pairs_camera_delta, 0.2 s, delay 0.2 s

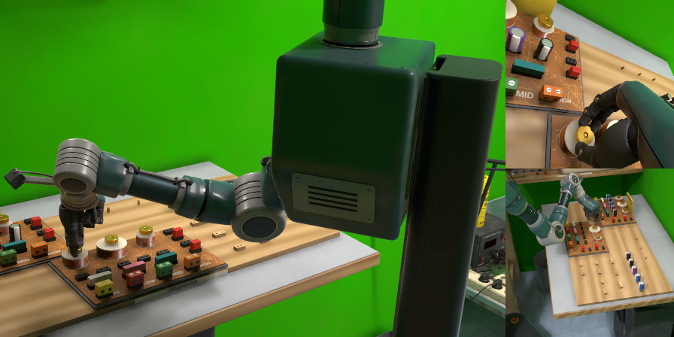R -328 141 1391, -5 93 36, -18 -36 92, 18, tips 15 29 124, 24 61 125, 6 62 125, -10 43 56, -22 42 51. Base. Camera 705, 4 -93 -36

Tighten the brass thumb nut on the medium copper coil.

position x=+0 y=-2 z=-1 rotation rx=+0.0 ry=-2.9 rz=-1.1 grip=+5 thumb thumb_x=-1 thumb_y=-3 thumb_z=+0 index index_x=+0 index_y=+3 index_z=+0 middle middle_x=+0 middle_y=+3 middle_z=+0 ring ring_x=+0 ring_y=-1 ring_z=+0 little little_x=+0 little_y=+0 little_z=+0 | base forward=+0 left=+0 turn_left=+0.0
